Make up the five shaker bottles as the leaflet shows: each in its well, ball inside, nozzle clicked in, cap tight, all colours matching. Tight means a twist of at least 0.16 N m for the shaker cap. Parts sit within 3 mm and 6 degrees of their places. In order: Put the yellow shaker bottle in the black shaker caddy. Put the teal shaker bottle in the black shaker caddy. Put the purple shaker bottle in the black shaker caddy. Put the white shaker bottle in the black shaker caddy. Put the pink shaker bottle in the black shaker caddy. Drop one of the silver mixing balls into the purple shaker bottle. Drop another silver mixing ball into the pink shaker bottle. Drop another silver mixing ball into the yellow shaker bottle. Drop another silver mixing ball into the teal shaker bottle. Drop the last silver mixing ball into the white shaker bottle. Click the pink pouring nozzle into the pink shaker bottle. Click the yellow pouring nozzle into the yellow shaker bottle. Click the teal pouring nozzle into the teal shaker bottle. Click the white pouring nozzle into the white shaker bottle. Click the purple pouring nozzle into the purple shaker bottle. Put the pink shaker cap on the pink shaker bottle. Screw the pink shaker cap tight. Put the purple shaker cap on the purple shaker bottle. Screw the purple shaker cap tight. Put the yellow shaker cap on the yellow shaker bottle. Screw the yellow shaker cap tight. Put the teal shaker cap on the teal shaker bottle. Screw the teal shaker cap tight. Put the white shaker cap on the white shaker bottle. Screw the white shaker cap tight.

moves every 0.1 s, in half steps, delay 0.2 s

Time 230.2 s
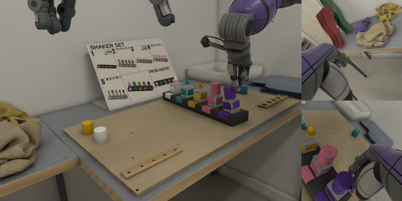C517 R566550435501600500553500585001t507543620i523561624m506557623r490544555e606475454 L489495319499600500598500479096t515512623i521394624m504394625r487393622e526483248

R492502502t508493503i500499500m500504501r500499502
R492500502t506485504i500507501m500511502r500498506
Rt505478504i501514501m500517502r500498508
Rt505477503i500515500m500515501r500498508
Rt509480502m500509500
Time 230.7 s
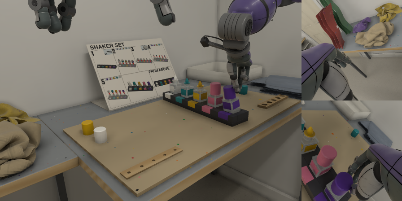C517 R566549435501600500553499585013t507537621i524565626m506565625r490542559e606474454 L489495319500600500598500479096t515512623i521394624m504394625r487393622e526483248

Rt509487500
R502502499498474501500t504496500
R502502499498436501500t500502500
R502500499498410501500
R500498500498402501500e564482517
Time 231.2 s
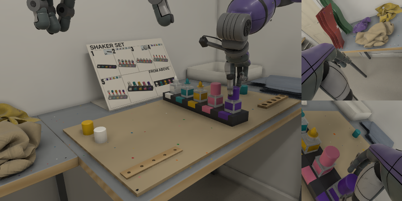C517 R565550435501600499547500588050t517512624i524577625m506577625r490540566e606474454 L489496319500600500598500479096t515512623i521394624m504394625r487393622e526483248

R501500502498404501500
R500500500498404501500t500501500e599512520
R502500499498402501500e621534518
R503500501499402503500e631542508
R501500502499400503500e633540498
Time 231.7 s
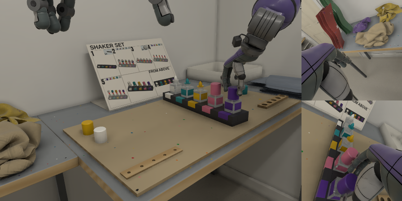C517 R565550435502600499466502594046t515516624i524577625m506577625r490540566e624473459 L489496319500600500598500479096t515512623i521394624m504394625r487393622e526483248

R499500503499400503500t500501500i500499500m500499500
R499500503498406501500t500507500i500493500m500493500
R499500503496412502500t500512500i500488500m500488500
R499500503496430502500t500511500i500488500m500488500
R497498504497462504500t500505500i500495500m500494500
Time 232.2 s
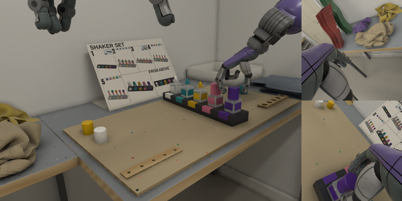C517 R565550435502600500404502527038t515520624i524573625m506573626r490540566e655481458 L489496319500600500598500479096t515512623i521394624m504394625r487393622e526483248

Rt499505499i499498499m500499499
Rt498513496i499495498m500496497r500500497
Rt499520494i499492497m500493496
Rt499518495i499491498r500500497
Rt499518495i499489498m500490497r500500497
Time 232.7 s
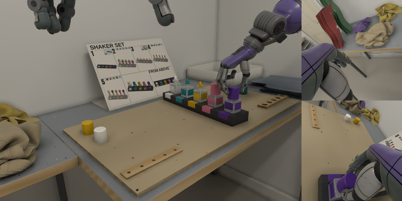C517 R565550435501600499400501503030t517524625i524569626m506568626r490540565e658481457 L489496319500600500598500479096t515512623i521394624m504394625r487393622e526483248

R500500500500510500500
R502500499501542497500t498518495r500500497
R504502498501576497500
R502500499502592499500i498490497r500501497
R501500502503598501500t505518495
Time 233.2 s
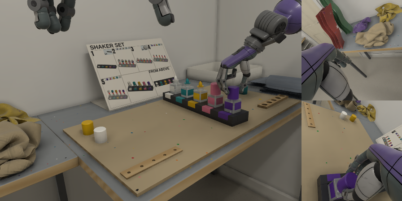C517 R565550435502600499403502522028t514525624i525567626m506568626r490540560e654481458 L489496319500600500598500479096t515512623i521394624m504394625r487393622e526483248

R501502502502600499500t510518496i498492498m499488496r500501498
R503502501502594499500t513518496r500501498
R502500499502570499500
R501500497502550499500t514518496i497490497m500492497r500501499e436492498
R500500500500480500500i497488496m500498499
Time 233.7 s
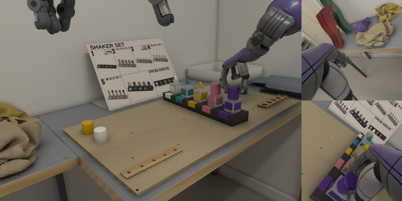C517 R565550435500600499450501587024t509527623i525567626m506564625r490542556e632481460 L489496319500600499598500479096t515512623i521394624m504394625r487393622e526483249

hold
Rt512516496i497486496r500501500
hold
hold
R497502499500518500500m500500501
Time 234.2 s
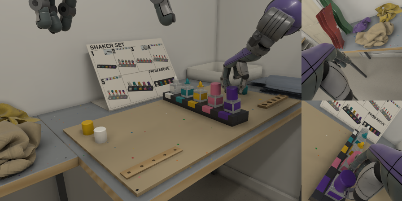C517 R565550435500600500446500584022t514528624i525569626m506561623r490543556e635480460 L489495319500600500598500479096t515512623i521394624m504394625r487393622e526483248

R499502498500530500500
R497502499500524500500
hold
Rt513515495m500499499
Rt513514496m500497498
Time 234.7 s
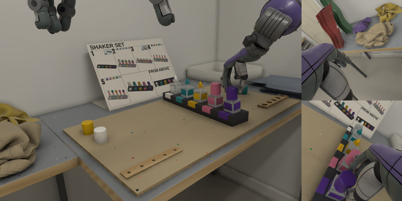C517 R565550435500600500458500591022t512528623i525569626m506561624r490543556e630481460 L489496319500600500598500479096t515512623i521394624m504394625r487393622e526483248

hold
R497502499500502500500
R497502499500508500500
R496500497500514500500
R495500498498512501500
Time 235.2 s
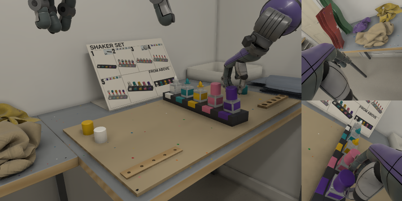C517 R566550435500600500459500591020t514529623i524568626m506559623r490543556e630481460 L489496319500600500598500479096t515512623i521394624m504394625r487393622e526483248

hold
hold
R496500500500502500500t508510497i498490497
Rt503503499i499497499
Rt500499500i500501500m500501500
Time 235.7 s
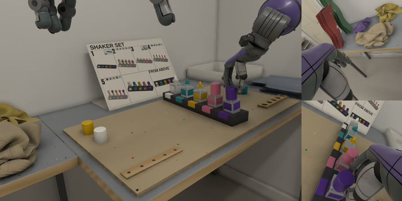C517 R566549435500600500465501594020t514529623i524568626m506559622r490543556e628481460 L489495319500600500598500479096t515512623i521394624m504394625r487393622e526483248

R497500499t501499500i500501500m500502500
R497498499t502498500i500502500m500503500
R499494498t502498500i500502500m500503500
R499478498t503494501i500506500m500508501r500499502
R500460500t503488501i500509500m500514502r500499505
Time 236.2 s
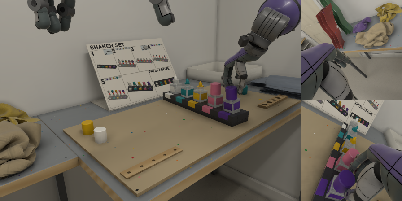C517 R565549435500600500465501594026t512525623i524571626m506561622r490543556e628481460 L489496319500600500598500479096t515512623i521394624m504394625r487393622e526483248

R499442503t502490501i500507500m500513502r500497507
R499434503t500494501i500503500m500509502r500498507
R498442501t500499500m500505501
R499460498r500500503
R499480498
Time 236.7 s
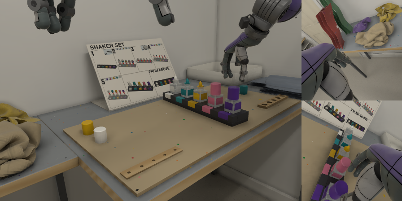C517 R565535435500600500465500594048t515515625i524579626m506577625r490540564e631475460 L489496319500600500598500479096t515512623i521394624m504394625r487393622e526483248

hold
hold
hold
B501498504
B504493515
B509485532
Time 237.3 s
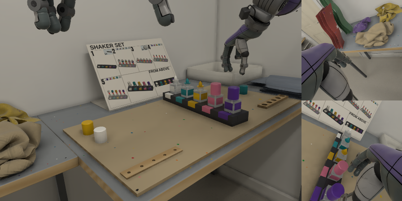C517 R565533435500600500465501594048t515515624i524579626m506578625r490540566e631474460 L489496318500600500598500480096t515512623i521394624m504394625r487393622e527483248

B514477547
B517471559
B519469564
B520469567
B519470564
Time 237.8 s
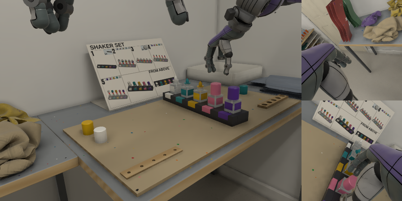C517 R548533437500600500450501587048t515515624i524578626m506578625r490540566e609474473 L493496310500600500600500496096t515512623i521394624m504394625r487393622e542483247

B516474555
B511481541
B507489525
hold
hold
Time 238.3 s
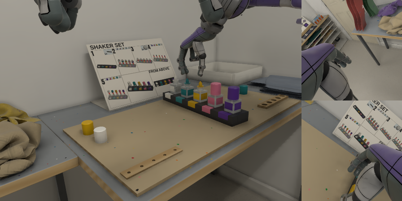C517 R530533437501600499436501577048t515515624i524579626m506578625r490540566e584474482 L498496302500600499599500514096t515512623i521394624m504394625r487393622e558483247

hold
hold
hold
hold
hold
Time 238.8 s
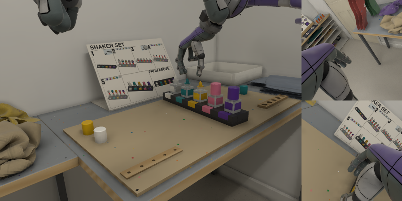C517 R530533436500600500436501577048t515515624i524578626m506578625r490540566e584474482 L498496301500600500599500514096t515512623i521394624m504394625r487393622e557483247

R478506495500488500500
R449514492500478500500
R420520486500472500500
R399520481500472500500
R389524479501472502500
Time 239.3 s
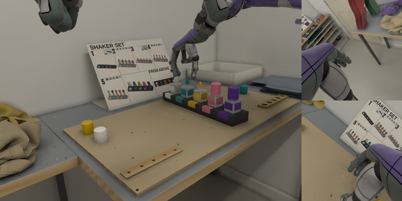C517 R521535435501600500426501568048t515515624i524578626m506578625r490540566e580475480 L498496301500600499599500514096t515512623i521394624m504394625r487393622e557483247

R384526482499472503500e446508469
R386526483499472503500e446506464
R388524482499472503500e447506461
R385524479499470503500
R383526480499470503500
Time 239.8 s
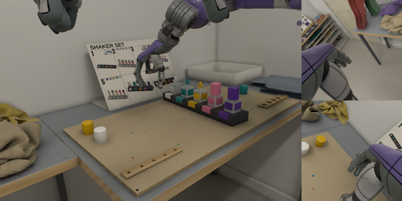C517 R492542430501600500412501548048t515515624i524578626m506578625r490540566e566477471 L498495301500600499599500514096t515512623i521394624m504394625r487393622e557483247

R385524479499472503500
R387524480499472503500
R388528482499472503500
R391536483499472503500
R405544485500472504500
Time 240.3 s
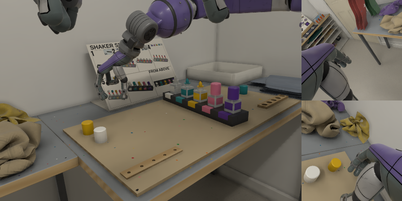C517 R466548426501600500403501526048t515515624i524578626m506578625r490540566e554481460 L498496301500600499599500514096t515512623i521394624m504394625r487393622e557483247

R423552485502474504500
R454550489502484504500
R479546493
R493528499
hold
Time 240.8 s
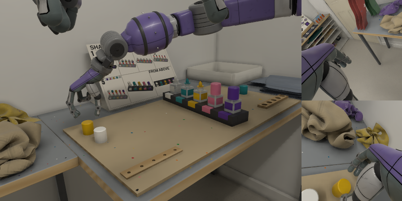C517 R447560422500600500400500507048t515515624i524578626m506578625r490540566e542495437 L498496301500600499599500514096t515512623i521394624m504394625r487393622e557483247

hold
hold
R499512503
R500522504
R499530503
